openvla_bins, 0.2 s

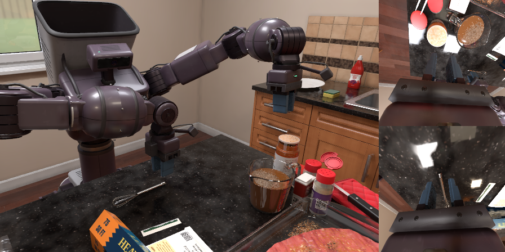R -76 121 811, -2 93 38, 67 29 -68, 30. L 258 -52 776, 3 96 29, -71 22 -67, 24. Camera 1397, 2 -93 -38

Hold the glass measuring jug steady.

127 127 128 128 128 129 81 136 147 116 128 63 112 65
